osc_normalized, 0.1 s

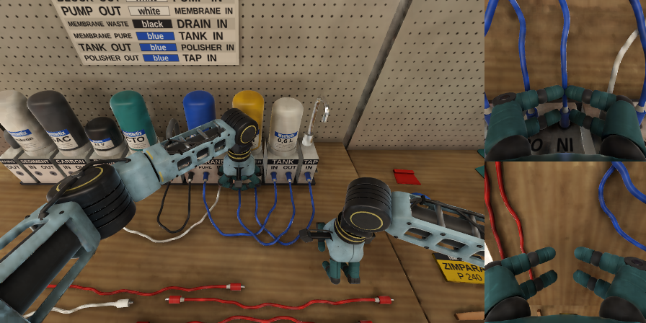R 345 -205 39, -1 0 -100, 100 0 -1, 22, tips 19 -19 109, 19 19 109, -19 18 109, -19 -19 109. L 556 7 45, 3 1 -100, 2 100 1, 1, tips 19 7 109, 19 -9 109, -19 -13 108, -19 12 108. Base. Head 0 45. Camera 137 -2 571, 70 0 -71, 0 -100 0

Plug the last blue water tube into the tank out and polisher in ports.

[0.000, 0.000, 0.000, 0.000, 0.000, 0.000, 0.61, 0.000, 0.000, 0.000, 0.000, 0.000, 0.000, 0.000, 0.000, 0.000, 0.000, 0.000, 0.000, 0.006, 0.000, 0.005, 0.000, 0.000, 0.000, 1.00, 0.000, 0.017, 0.006, 0.000, -0.014, 0.006, 0.000, -0.006, 0.001, 0.000, 0.007, 0.003, 0.000, 0.000, 0.000, 0.000, 0.000]
